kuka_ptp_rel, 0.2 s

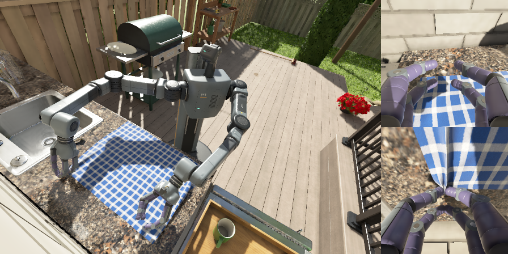R joints 83 110 -79 81 -95 74 107, 434 -820 29, 26 -27 -93, 71 70 0, 0, tips 22 -9 176, 22 10 176, -22 6 177, -22 -6 177. L joints 83 -18 -83 37 -103 27 -87, 750 -461 62, 53 -72 -45, -80 -60 0, 32, tips 22 27 175, 22 -24 174, -22 -24 174, -22 24 174. Torso joints 524. Camera 1010 -460 864, -66 28 -69, 26 96 14

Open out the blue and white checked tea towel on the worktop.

L: PTP_REL {A1 -1.19, A2 -0.59, A3 -0.83, A4 0.57, A5 -0.83, A6 -1.65, A7 0.73}
L: GRIP(45.2)
